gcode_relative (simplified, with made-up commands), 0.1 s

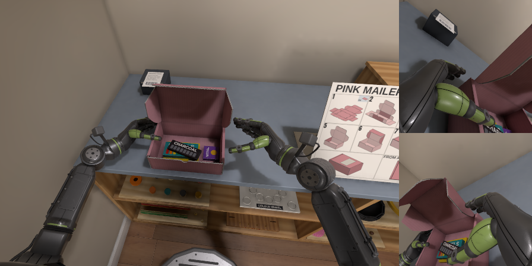R 457 -62 149, 14 96 -26, 99 -14 0, 96, tips 15 -12 123, 21 103 125, 4 107 125, -12 107 122, -28 104 102. L 524 205 61, 27 -94 -20, -96 -28 2, 96, tips 36 12 121, 21 -104 125, 4 -106 125, -13 -107 122, -28 -105 102. Base. Head 6 50. Camera 94 7 576, 64 7 -77, 10 -99 0

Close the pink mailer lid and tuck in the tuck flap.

T1 G91 G1 X4.7 Y-10.4 Z3.7 A-2.0 B-0.3 C3.5 S93.1
T1 M100 (thumb) 0.0 6.1 2.0
T1 M100 (index) 0.2 -5.6 0.5
T1 M100 (middle) 0.0 -4.9 -0.1
T1 M100 (ring) 0.0 -5.1 0.0
T1 M100 (little) -0.2 -2.6 2.3
T2 G91 G1 X-0.8 Y0.5 Z20.4
